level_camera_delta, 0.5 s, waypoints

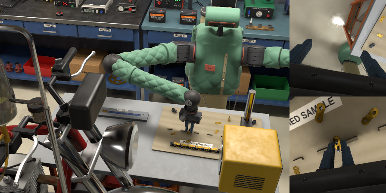R 224 1312 1434, 0 100 0, -92 0 39, 16. L 809 1063 1406, 0 100 0, -99 0 12, 110. Base. Camera 1342, -1 60 80, 100 1 0

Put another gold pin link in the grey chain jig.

R500500500500500500484 L500500500 B500500500
